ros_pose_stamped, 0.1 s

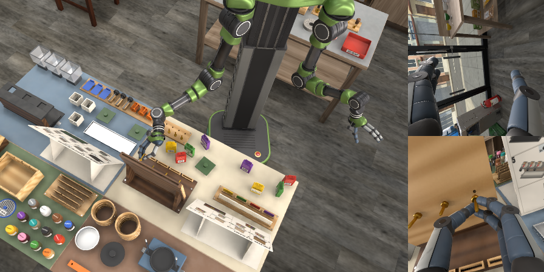R 545 -633 954, 80 -51 -32, -59 -77 -25, 0, tips 0 -6 145, 12 9 147, -12 2 145. L 443 522 1060, 67 56 -50, -38 -32 -87, 126, tips 0 75 145, 12 -74 147, -12 -74 147. Base. Camera 1331 -445 2602, -49 6 -87, -1 100 8
right_pose: {position: {x: 0.5455, y: -0.6333, z: 0.9539}, orientation: {x: 0.742, y: -0.327, z: 0.578, w: 0.089}}
right_gripper: {position: 0.0000}
right_thumb: {thumb_x: 0.0000, thumb_y: -0.0057, thumb_z: 0.1445}
right_index: {index_x: 0.0115, index_y: 0.0094, index_z: 0.1473}
right_middle: {middle_x: -0.0115, middle_y: 0.0021, middle_z: 0.1447}
left_pose: {position: {x: 0.4432, y: 0.5220, z: 1.0605}, orientation: {x: -0.783, y: 0.367, z: -0.212, w: 0.455}}
left_gripper: {position: 0.1261}
left_thumb: {thumb_x: 0.0000, thumb_y: 0.0752, thumb_z: 0.1454}
left_index: {index_x: 0.0115, index_y: -0.0741, index_z: 0.1465}
left_middle: {middle_x: -0.0115, middle_y: -0.0741, middle_z: 0.1465}
base: {forward: 0.0000, left: 0.0000, turn_left: 0.000}

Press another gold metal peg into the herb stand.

right_pose: {position: {x: 0.5522, y: -0.6364, z: 0.9528}, orientation: {x: 0.741, y: -0.323, z: 0.582, w: 0.091}}
right_gripper: {position: 0.0002}
right_thumb: {thumb_x: 0.0000, thumb_y: 0.0038, thumb_z: 0.1402}
right_index: {index_x: 0.0115, index_y: -0.0046, index_z: 0.1412}
right_middle: {middle_x: -0.0115, middle_y: -0.0018, middle_z: 0.1426}
